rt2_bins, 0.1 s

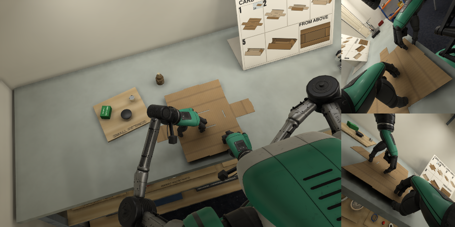R 360 -32 22, 32 -4 -95, 94 -11 32, 21, tips 15 29 125, 24 65 125, 6 65 125, -10 40 66, -21 39 60. L 478 67 16, 1 0 -100, 13 99 0, 65, tips 16 -5 124, 23 -85 125, 6 -85 125, -10 -41 65, -21 -39 59. Base. Camera -3 251 1082, 48 -12 -87, -39 -91 -10

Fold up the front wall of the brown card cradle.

0 134 127 134 128 130 128 200 128 128 128 128 128 128 128 128 128 128 128 128 128 128 128 128 128 128 128 128 128 87 128 128 128 128 128 128 128 128 128 128 128 128 128 128 128 128 128 128
